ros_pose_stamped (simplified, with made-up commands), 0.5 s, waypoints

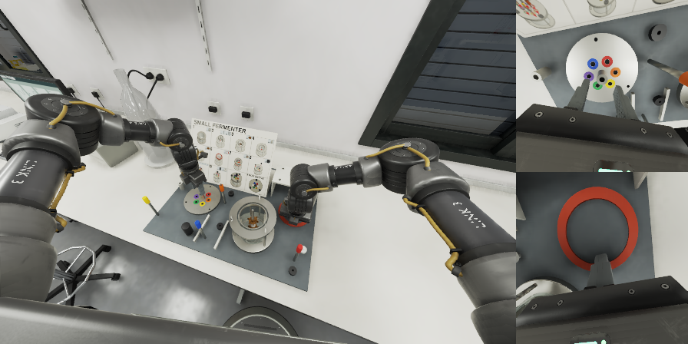R 503 -100 32, 24 -5 -97, -21 -98 0, 0. L 573 316 91, 0 0 -100, -57 -82 0, 44. Base. Camera 130 8 683, 69 7 -72, 10 -99 0
right_pose: {position: {x: 0.5032, y: -0.0997, z: 0.0320}, orientation: {x: 0.987, y: -0.104, z: 0.123, w: 0.012}}
right_gripper: {position: 0.0000}
left_pose: {position: {x: 0.5727, y: 0.3163, z: 0.0908}, orientation: {x: 0.954, y: -0.299, z: 0.000, w: 0.000}}
left_gripper: {position: 0.0440}
base: {forward: 0.0000, left: 0.0000, turn_left: 0.000}

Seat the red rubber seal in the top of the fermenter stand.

right_pose: {position: {x: 0.5051, y: -0.1003, z: 0.0474}, orientation: {x: 0.987, y: -0.104, z: 0.122, w: 0.013}}
left_pose: {position: {x: 0.5730, y: 0.3163, z: 0.0908}, orientation: {x: 0.954, y: -0.299, z: 0.000, w: 0.000}}
base: {forward: 0.0001, left: 0.0000, turn_left: 0.000}
